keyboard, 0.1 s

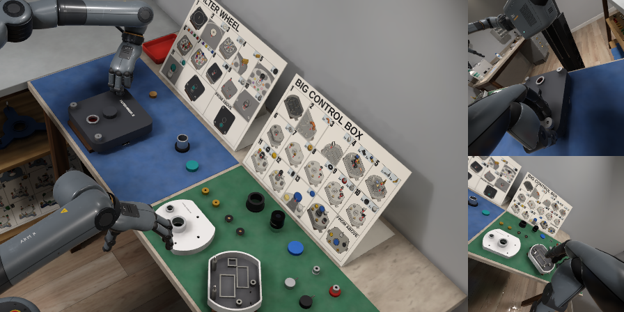R -115 1085 811, 0 100 0, 94 0 35, 96, tips 17 -13 122, 29 106 123, 6 107 125, -18 107 121. L -237 1252 1498, 0 100 1, 28 -1 96, 29, tips 17 -24 123, 26 -70 125, 6 -69 125, -13 -40 67. Base. Camera 2180, 6 71 70, 100 -8 0

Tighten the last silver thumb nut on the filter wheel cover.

L> a1 f1 q11
